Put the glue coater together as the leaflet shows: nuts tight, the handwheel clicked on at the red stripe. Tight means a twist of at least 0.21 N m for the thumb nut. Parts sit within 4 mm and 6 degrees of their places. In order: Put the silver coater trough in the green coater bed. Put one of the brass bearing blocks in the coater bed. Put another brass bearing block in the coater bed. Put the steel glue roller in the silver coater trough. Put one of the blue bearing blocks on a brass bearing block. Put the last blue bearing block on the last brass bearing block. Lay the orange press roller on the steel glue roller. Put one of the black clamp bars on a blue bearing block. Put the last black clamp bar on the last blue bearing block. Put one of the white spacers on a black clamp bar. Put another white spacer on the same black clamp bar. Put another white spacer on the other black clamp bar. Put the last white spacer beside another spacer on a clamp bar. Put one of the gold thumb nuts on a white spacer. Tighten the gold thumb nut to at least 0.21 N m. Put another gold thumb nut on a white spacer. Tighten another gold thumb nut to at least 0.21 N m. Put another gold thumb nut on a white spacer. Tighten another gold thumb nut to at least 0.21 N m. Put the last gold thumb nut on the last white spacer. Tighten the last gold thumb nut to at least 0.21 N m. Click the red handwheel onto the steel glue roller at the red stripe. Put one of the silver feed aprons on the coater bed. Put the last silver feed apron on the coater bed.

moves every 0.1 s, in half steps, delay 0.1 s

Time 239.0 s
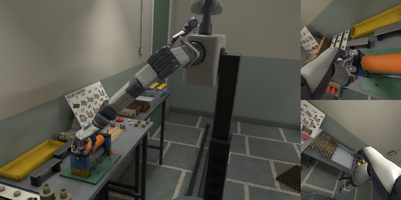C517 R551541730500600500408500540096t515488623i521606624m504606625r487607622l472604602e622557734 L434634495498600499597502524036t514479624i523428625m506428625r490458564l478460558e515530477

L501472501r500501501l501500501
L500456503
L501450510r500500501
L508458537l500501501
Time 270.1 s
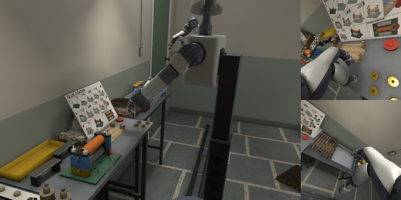C517 R551541731500600500408500540096t515488623i521606624m504606625r487607622l472604602e622557734 L480642644499600499590501544033t515477624i524429625m506429625r490460566l479461560e495594573

L511558534e528512534
L507556518e522510520
L503546511
L500534506
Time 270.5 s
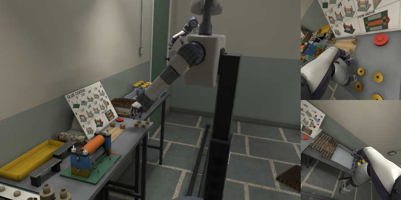C517 R551541730500600500408500540096t515488623i521606624m504606625r487607622l472604602e622557734 L482654649498600499589502545033t515477624i524429625m506429625r490460566l479461560e500596579

L501522504
hold
hold
hold
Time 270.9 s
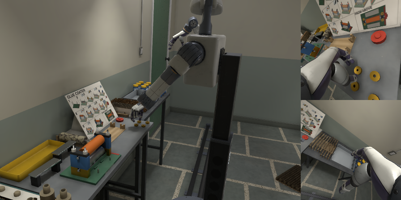C517 R551541730500600500408500540096t515488623i521606624m504606625r487607622l472604602e622557734 L482657650498600499589502545033t515477624i524429625m506429625r490460566l479461560e501597579

hold
Lt500501501i500498501m500501500
Lt500508502i499489502m500508496
Lt499520502i496477502m499524477
Lt500528499i494473499m500524462
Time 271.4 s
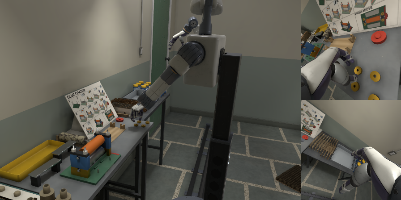C517 R551541730500600500408500540096t515488623i521606624m504606625r487607622l472604602e622557734 L482657649498600499589502545039t515483626i523422627m506435622r490460566l479461560e501597579

Lt500526497i493478496m500515461
Lm501505476
Lm501502490
Lm500501494
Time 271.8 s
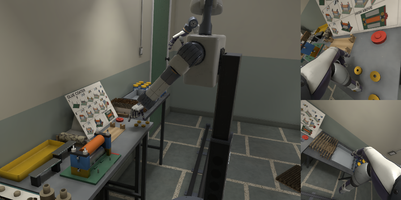C517 R551541730500600500408500540096t515488623i521606624m504606625r487607622l472604602e622557734 L482657649498600499589502545070t515511623i516395624m506456579r490460566l479461560e501597579

Lm500500496
L500502500t500489501i499511501
L500506500501500496500t500484501
L499510501t500485501i500513501
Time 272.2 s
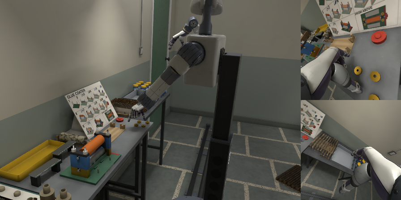C517 R551541730500600500408500540096t515488623i521606624m504606625r487607622l472604602e622557734 L482657649499600499589501545061t515506624i515402625m506457575r490460566l479461560e501597579

L497512500t500488500i500512500
L500514500t500486500i500512500
L501516499t500487500i500511500
L500516500t500498500i500502500
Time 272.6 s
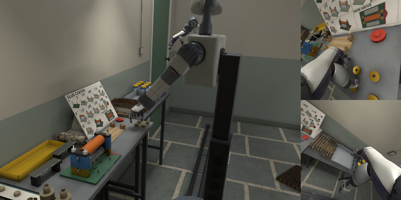C517 R551541730500600500408500540096t515488623i521606624m504606625r487607622l472604602e622557734 L482660649500600500589500545036t515488624i515417625m506457575r490460566l479461560e502598579

L500516500t501495500i501506500m500500498r500500499l500500498
L500516500t500498500i500504500m500500499r499500500l500500499
L500516500m500500501l501500500
L499514501t500498500i500504500m500500501l500500501
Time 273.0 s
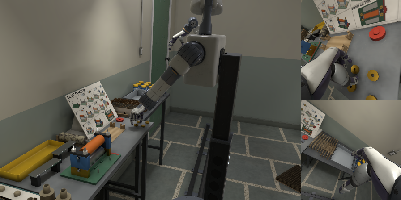C517 R551541730500600500408500540096t515488623i521606624m504606625r487607622l472604602e622557734 L482663649500600500589500545027t515483624i515424625m506457573r490460565l479461559e503598580

L500510503t501493499i501508499m500500498r500500498l500500499
L501508501t500499500i500500499m500499500r501500500l500500501
L500506500i500497500m500500501l500500501
L500506500t499503500
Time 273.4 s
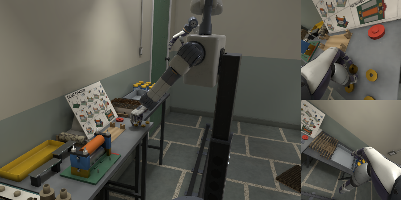C517 R551541730500600500408500540096t515488623i521606624m504606625r487607622l472604602e622557734 L482665650500600500589500545022t515479624i516427625m506456573r490460565l479461559e504599580

Lr500500501
Lt500501500
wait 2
Lt500488500i499511500
hold
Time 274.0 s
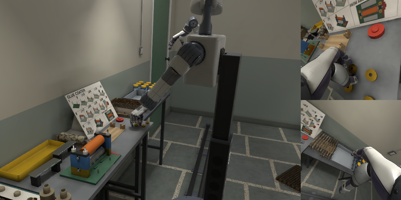C517 R551541730500600500408500540096t515488623i521606624m504606625r487607622l472604602e622557734 L482666650500600500589500545026t515482624i515425625m506457575r490460566l478461560e504599580

Lt500489500i500512500
Lt500497499i501504499m500500499r500500499l500500499
Lt501493497i502508497m500500497r500500497l500500497
Lt501487496i502513496l501500497
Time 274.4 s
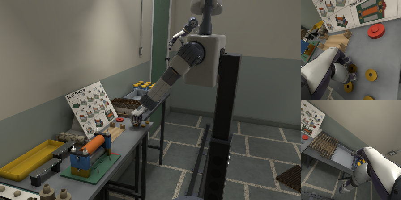C517 R551541730500600500408500540096t515488623i521606624m504606625r487607622l472604602e622557734 L481666650500600500589500545013t515473624i515433626m506457574r490460566l478461560e504599580

Lm500500497r500500497
Lt501487497m500500497r500500497l501499497
L500500500m500500497
Lm500500497r500500497l500500498
